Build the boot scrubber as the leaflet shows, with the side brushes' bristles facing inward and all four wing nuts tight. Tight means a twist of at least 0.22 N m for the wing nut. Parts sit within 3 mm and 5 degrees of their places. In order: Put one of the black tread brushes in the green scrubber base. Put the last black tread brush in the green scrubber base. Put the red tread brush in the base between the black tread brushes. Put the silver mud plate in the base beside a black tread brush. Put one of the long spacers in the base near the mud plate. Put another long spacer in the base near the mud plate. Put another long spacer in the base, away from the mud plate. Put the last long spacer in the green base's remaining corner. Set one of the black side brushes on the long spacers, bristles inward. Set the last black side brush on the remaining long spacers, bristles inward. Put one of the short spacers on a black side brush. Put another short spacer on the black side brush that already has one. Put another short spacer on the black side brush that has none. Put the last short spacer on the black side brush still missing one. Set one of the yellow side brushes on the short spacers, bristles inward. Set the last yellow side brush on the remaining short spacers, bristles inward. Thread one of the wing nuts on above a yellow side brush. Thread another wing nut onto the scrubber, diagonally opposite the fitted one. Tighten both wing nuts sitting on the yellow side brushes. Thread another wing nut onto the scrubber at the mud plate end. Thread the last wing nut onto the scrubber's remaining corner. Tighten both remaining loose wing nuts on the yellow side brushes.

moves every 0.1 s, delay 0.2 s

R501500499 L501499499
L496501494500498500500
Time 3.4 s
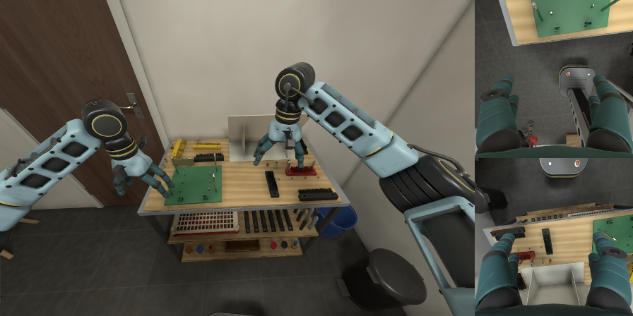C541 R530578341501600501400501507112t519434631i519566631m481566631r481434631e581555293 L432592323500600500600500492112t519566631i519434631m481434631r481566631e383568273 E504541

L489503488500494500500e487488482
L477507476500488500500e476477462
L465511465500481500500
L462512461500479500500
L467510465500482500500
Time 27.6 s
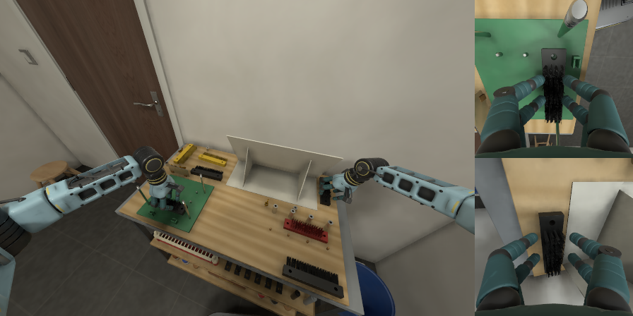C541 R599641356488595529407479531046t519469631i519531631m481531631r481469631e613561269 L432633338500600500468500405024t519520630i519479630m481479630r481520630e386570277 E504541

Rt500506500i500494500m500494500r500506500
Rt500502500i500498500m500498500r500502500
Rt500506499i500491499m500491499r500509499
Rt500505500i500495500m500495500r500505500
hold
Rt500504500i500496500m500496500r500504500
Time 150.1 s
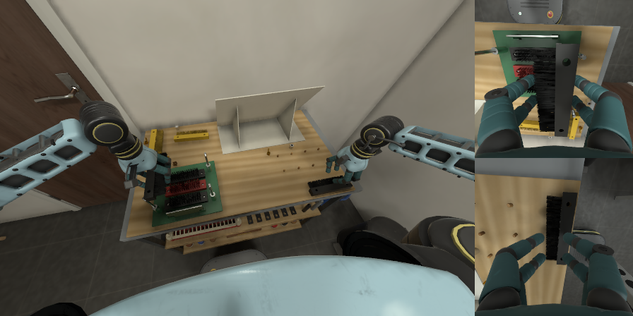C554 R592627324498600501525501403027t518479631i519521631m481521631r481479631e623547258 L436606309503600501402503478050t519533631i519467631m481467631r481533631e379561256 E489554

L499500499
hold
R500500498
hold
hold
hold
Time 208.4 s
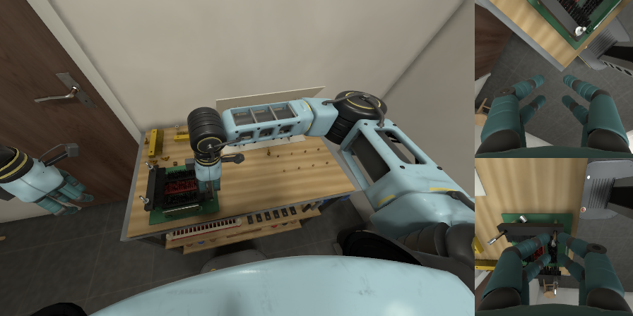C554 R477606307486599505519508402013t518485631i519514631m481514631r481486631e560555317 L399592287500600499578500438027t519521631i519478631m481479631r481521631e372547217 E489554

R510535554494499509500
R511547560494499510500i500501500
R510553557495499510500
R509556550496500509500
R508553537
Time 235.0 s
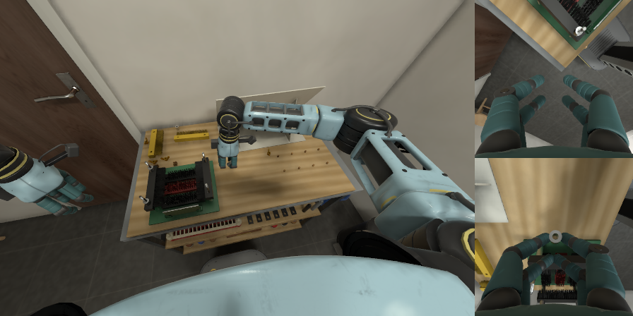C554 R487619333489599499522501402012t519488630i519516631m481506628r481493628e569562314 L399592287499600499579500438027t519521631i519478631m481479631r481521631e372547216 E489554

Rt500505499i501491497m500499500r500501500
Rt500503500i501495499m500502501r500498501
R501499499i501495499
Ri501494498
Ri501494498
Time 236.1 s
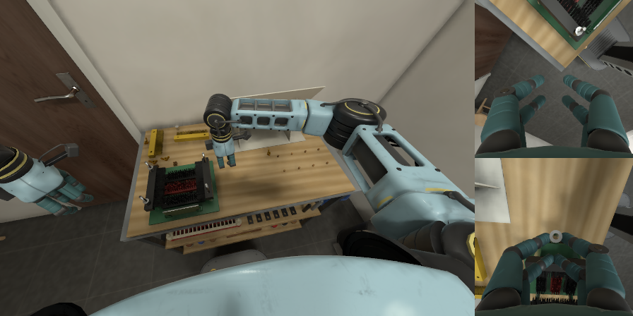C554 R487617332501600502532501405012t519489630i519517632m481506628r481493628e562559316 L399592287499600499579500438027t519521631i519478631m481479631r481521631e372547216 E489554

R490485479512429491500t500511495i502482492m500490495r500510495
R490484478513427493500t500512495i502480492m500489495r500511495
R492485478514427495500t500513494i502478490m500487493r500513493e505479501
R492485478515426498500t500515493i502475489m500485492r500515492
R493485479515426501500i502475488m500484491r500516491
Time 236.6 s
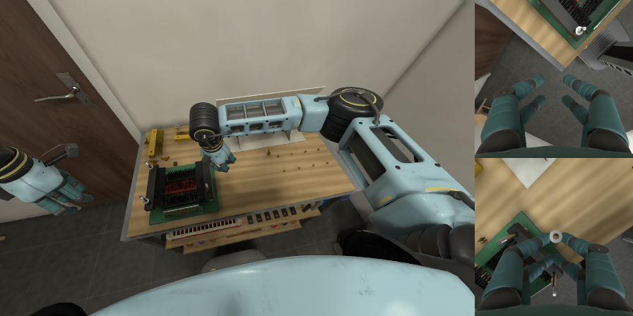C554 R483612325505598518593502462011t519489630i519516632m481505628r481494628e557553317 L399592287500600499579500438027t519521631i519478631m481479631r481521631e372547217 E489554

R493485479514426504500i502475488
R493485480513426507500i502475488m500485491
R493486480511426510500i502475488
R493489481509426512500i502475489r500515492
R492492482507427514500i502475489
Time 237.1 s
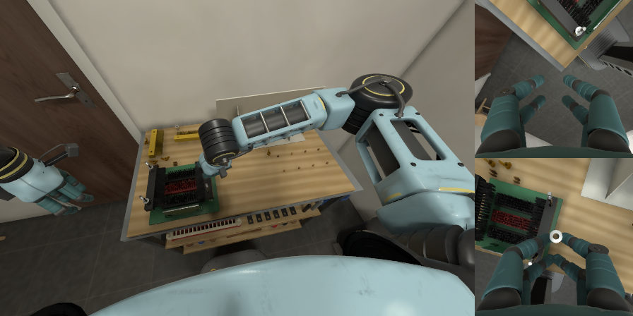C554 R479606317478593530583501556010t519489630i519516632m481505628r481494628e566547316 L399592287500600500579500438027t519521631i519478631m481479631r481521631e372547217 E489554

R492499485504432514500i502475489
R493508488502441514500i502475489e522515492
R495514492501456512500t499514494i502475488m500486492
R497517495500473508500i502476488
R499514498t500513494i502476489r500514492
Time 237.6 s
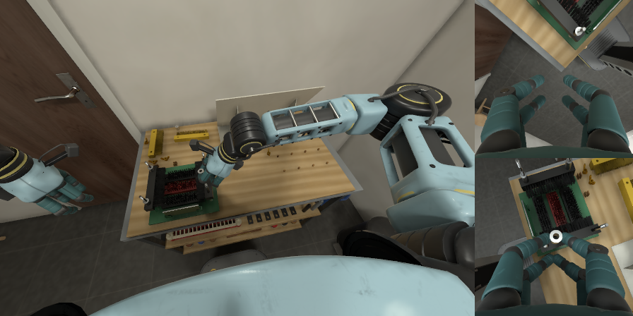C554 R476605310448586501503501600010t519490630i519516632m481505628r481494628e580550313 L399592287500600500579500438027t519521631i519478631m481479631r481521631e372547217 E489554

R500509498i502476489
R501504499500498501500t500509496i503483493m500493496r500508496
Rt500505498i503489496m500498499r500503499
Rt500506498i503488496
Ri503488496m500496499
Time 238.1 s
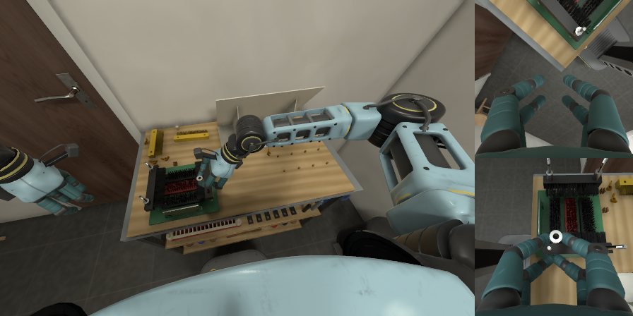C554 R475610308444582488480500598011t518489630i519516632m481505628r481494628e582553312 L399593287500600500579500438027t519521631i519478631m481479631r481521631e372547216 E489554

R501500499t500508497i503487495m500495498r500505498
Ri503487495
Rt500507497i503487495r500504498
Ri503488495m500496498
Ri503488495
Ri503488495
Ri503487495
R502499499i503487495m500495498r500505498
R504499498i503486495
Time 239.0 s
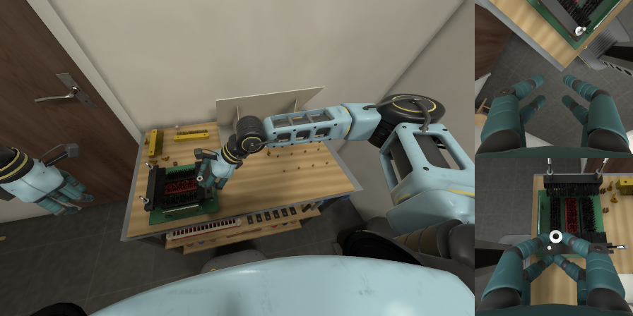C554 R475610308444582488480500598012t518489630i519517632m481506629r481493629e582554312 L399593287500600499579500438027t519521631i519478631m481479631r481521631e372547216 E489554

R506499497501500501500i503486495
R508499497i503486495
R509499497502500501500i503486495
R509499497i503486495
R508499496502500500500i503486495
R507501496i503486495
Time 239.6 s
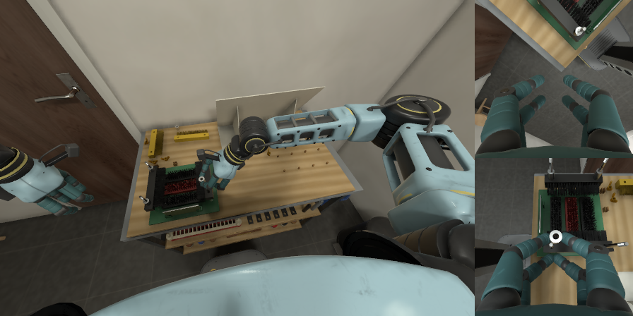C554 R477610308443581489480499598011t518489630i519517632m481506629r481493629e584554311 L399593287500600499579500438027t519521631i519478631m481479631r481521631e372547216 E489554

R505504497i503487495
R503506497i503487496
R502507498i503487496
R501508499i503486495
R501508499i503486495
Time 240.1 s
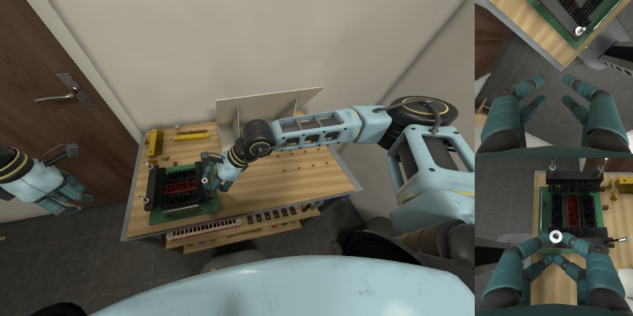C554 R479610307443582490480498598012t518489630i519517632m481506629r481493629e586554310 L399593287500600499579500438027t519521631i519478631m481479631r481521631e372547217 E489554

R501507499i503487495
Ri503487495
R501502499i503487495r500504498
Ri503487495
Ri503487495
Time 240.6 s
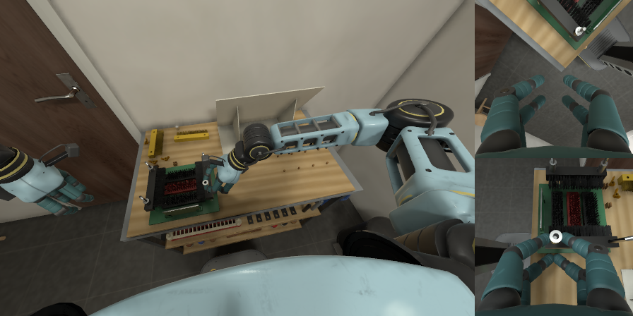C554 R479613307443582490480498598012t518489630i519517632m481506629r481493629e586555310 L399593287500600500578500438027t519521631i519478631m481479631r481521631e372547217 E489554

Ri503487495m500496498
Ri503487495
R501503499i503487495
R501510499i503487495
R501519499i503487495
R500529500i503487495m500495498r500505498
R501533500i503487495
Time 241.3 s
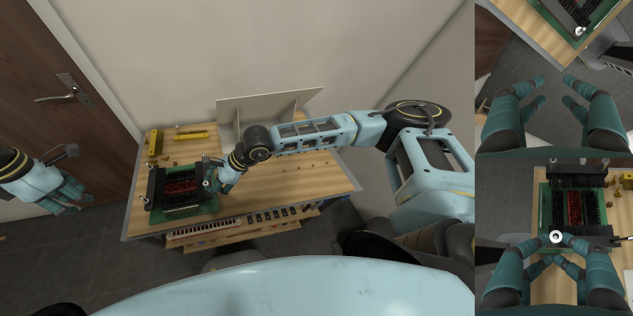C554 R479615307443582490480498598011t518489630i519517632m481506629r481493629e586556310 L399593287499600500579500438027t519521631i519478631m481479631r481521631e372547217 E489554

R501528499i503487495
R501519499i503487495
Rt500508497i503487495
R501504499501500500500i503487495
Ri503487495
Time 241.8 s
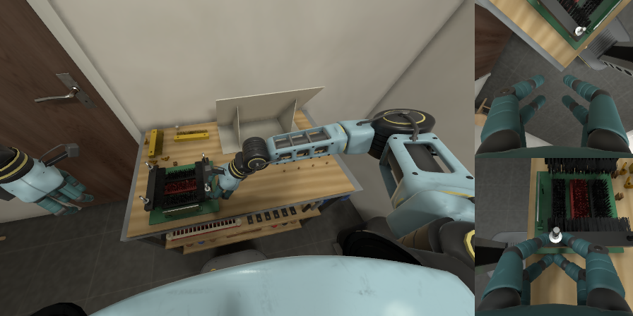C554 R479625307443582490480498598011t518489630i519516632m481506629r481493629e584561310 L399593287499600500579500438027t519521631i519478631m481479631r481521631e372547217 E489554

Ri503487495
Ri503487495
Ri503487495
Rt500505499i502492498m500497499r500503499
Rt500501500i500499500m500499500r500501500
R500499499t500498500i500502500m500502500r500498500
Rt500496500i500504500m500504500r500496500
Rt500492500i500507499m500511500r500491500
Rt500491500m500512501r500490501
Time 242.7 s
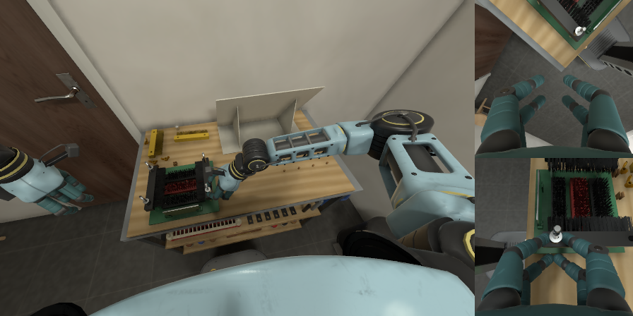C554 R479626307443582491480497598014t518488631i519518632m481506629r481492629e584561310 L399593287499600500579500438027t519521631i519478631m481479631r481521631e372547217 E489554

Rt500494500i500502499m500511501r500491501
Ri500499500r500493502
Ri500498500m500504501
hold
R501499500
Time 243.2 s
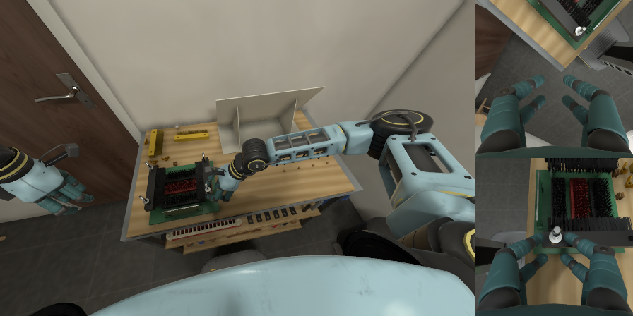C554 R479626307443582491480497598028t518479631i519523631m481519630r481481630e584561310 L399593287500600500579500438027t519521631i519478631m481479631r481521631e372547217 E489554

hold
R502496500
R502489499
R510481501500506499500
R529475506500520494500
R551473512500536489500e536478483
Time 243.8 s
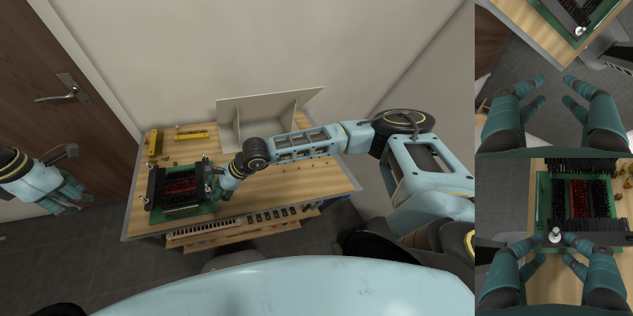C554 R479624307443582491480497598027t518478631i519522631m481521631r481479631e584561310 L399593287500600499579500438027t519521631i519478631m481479631r481521631e372547216 E489554

R568474516498549485500e541477477
R577475518496556483500e541478474
R580477518493560483500e537481473
R581478519490562483500e532483474
R582480520487562484500e529487474
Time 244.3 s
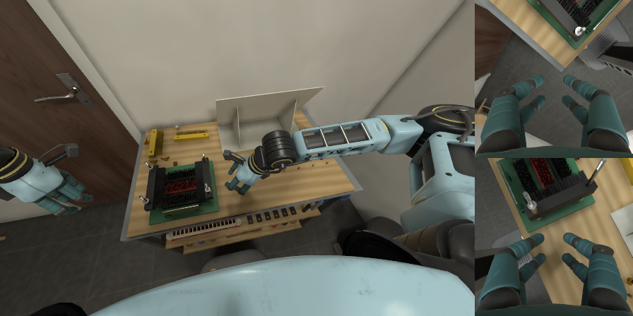C554 R499615312458590514529499596027t518478631i519522631m481521631r481479631e596554304 L399592287500600500579500438027t519521631i519478631m481479631r481521631e372547217 E489554

R583481520485562486500e527489471
R585482520483562488500e527491468 Le500498501
R585482519482562491500
R583482520481560494500
R575482519482555497500
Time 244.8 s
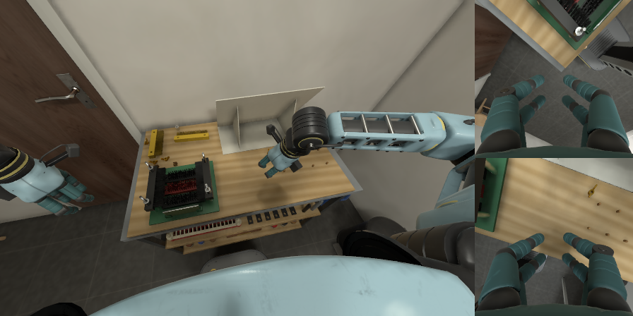C554 R531608320489598518590502545027t518478631i519522631m481521631r481479631e609549292 L399593287500600500579500438027t519521631i519478631m481479631r481521631e372547217 E489554

R561486515485544498500
R543491510489532499500
R526496505
hold
hold
